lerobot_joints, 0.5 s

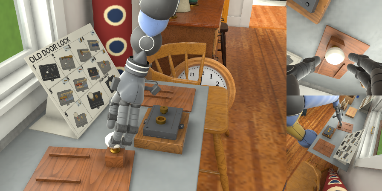R joints 116 17 -118 105 -58 -1 73, 811 41 112, 33 10 -94, -26 97 1, 68, tips 0 -46 176, 15 44 178, -15 44 178. Torso joints 580. Base. Camera 760 706 580, -4 -88 -47, -100 4 0
{"j1.pos": 115.7, "j2.pos": 17.0, "j3.pos": -118.2, "j4.pos": 105.3, "j5.pos": -57.7, "j6.pos": -0.6, "j7.pos": 72.5, "grip.pos": 44, "thumb_x.pos": 0.0, "thumb_y.pos": -45.8, "thumb_z.pos": 176.4, "index_x.pos": 15.2, "index_y.pos": 44.2, "index_z.pos": 177.7, "middle_x.pos": -15.2, "middle_y.pos": 44.1, "middle_z.pos": 178.1, "t1.pos": 580.0, "forward.pos": 0.0, "left.pos": 0.0, "turn_left.pos": 0.0}

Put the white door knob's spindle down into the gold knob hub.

{"j1.pos": 114.6, "j2.pos": 16.7, "j3.pos": -119.2, "j4.pos": 105.3, "j5.pos": -56.6, "j6.pos": -2.0, "j7.pos": 72.5, "grip.pos": 45, "thumb_x.pos": 0.0, "thumb_y.pos": -45.7, "thumb_z.pos": 176.4, "index_x.pos": 15.2, "index_y.pos": 44.2, "index_z.pos": 177.6, "middle_x.pos": -15.2, "middle_y.pos": 44.2, "middle_z.pos": 178.1, "t1.pos": 579.1, "forward.pos": 0.0, "left.pos": -0.1, "turn_left.pos": 0.0}
